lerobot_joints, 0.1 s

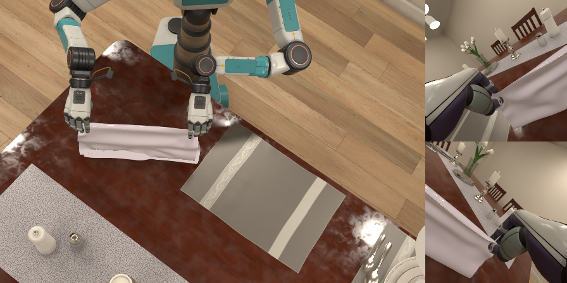R joints -3 52 22 120 38 -62 23, 504 -450 132, 34 -6 -94, 92 -16 35, 0, tips 14 36 122, 21 51 120, 3 49 124, -13 48 120, -28 50 106. L joints 74 12 -80 106 15 -88 76, 558 -117 139, 34 -6 -94, -92 17 -34, 0, tips 18 -46 121, 21 -61 122, 4 -50 124, -12 -49 119, -28 -52 107. Torso joints 321. Camera 1191 -333 1557, -38 18 -91, 17 98 12
{"right_j1.pos": -3.1, "right_j2.pos": 52.2, "right_j3.pos": 22.2, "right_j4.pos": 120.5, "right_j5.pos": 38.4, "right_j6.pos": -62.2, "right_j7.pos": 23.2, "right_grip.pos": 0, "right_thumb_x.pos": 14.5, "right_thumb_y.pos": 36.4, "right_thumb_z.pos": 122.2, "right_index_x.pos": 21.3, "right_index_y.pos": 51.4, "right_index_z.pos": 120.1, "right_middle_x.pos": 3.4, "right_middle_y.pos": 49.5, "right_middle_z.pos": 124.0, "right_ring_x.pos": -13.0, "right_ring_y.pos": 48.0, "right_ring_z.pos": 119.8, "right_little_x.pos": -27.8, "right_little_y.pos": 50.2, "right_little_z.pos": 106.1, "left_j1.pos": 74.5, "left_j2.pos": 12.4, "left_j3.pos": -79.8, "left_j4.pos": 106.4, "left_j5.pos": 15.0, "left_j6.pos": -87.6, "left_j7.pos": 75.6, "left_grip.pos": 0, "left_thumb_x.pos": 17.8, "left_thumb_y.pos": -45.5, "left_thumb_z.pos": 121.3, "left_index_x.pos": 21.3, "left_index_y.pos": -60.6, "left_index_z.pos": 122.3, "left_middle_x.pos": 3.8, "left_middle_y.pos": -49.8, "left_middle_z.pos": 124.3, "left_ring_x.pos": -12.3, "left_ring_y.pos": -49.3, "left_ring_z.pos": 119.4, "left_little_x.pos": -27.9, "left_little_y.pos": -51.6, "left_little_z.pos": 106.6, "t1.pos": 321.2}

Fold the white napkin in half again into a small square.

{"right_j1.pos": -9.8, "right_j2.pos": 46.6, "right_j3.pos": 25.7, "right_j4.pos": 123.4, "right_j5.pos": 34.4, "right_j6.pos": -56.6, "right_j7.pos": 21.2, "right_grip.pos": 0, "right_thumb_x.pos": 16.1, "right_thumb_y.pos": 49.2, "right_thumb_z.pos": 117.2, "right_index_x.pos": 20.8, "right_index_y.pos": 46.8, "right_index_z.pos": 118.5, "right_middle_x.pos": 3.9, "right_middle_y.pos": 44.2, "right_middle_z.pos": 121.0, "right_ring_x.pos": -13.0, "right_ring_y.pos": 48.5, "right_ring_z.pos": 119.8, "right_little_x.pos": -27.8, "right_little_y.pos": 50.2, "right_little_z.pos": 106.1, "left_j1.pos": 72.0, "left_j2.pos": 14.0, "left_j3.pos": -84.0, "left_j4.pos": 110.9, "left_j5.pos": 7.7, "left_j6.pos": -88.4, "left_j7.pos": 80.2, "left_grip.pos": 0, "left_thumb_x.pos": 16.2, "left_thumb_y.pos": -54.5, "left_thumb_z.pos": 117.7, "left_index_x.pos": 20.8, "left_index_y.pos": -57.7, "left_index_z.pos": 121.8, "left_middle_x.pos": 4.7, "left_middle_y.pos": -44.5, "left_middle_z.pos": 121.9, "left_ring_x.pos": -12.3, "left_ring_y.pos": -49.2, "left_ring_z.pos": 119.4, "left_little_x.pos": -27.9, "left_little_y.pos": -51.7, "left_little_z.pos": 106.8, "t1.pos": 320.1}
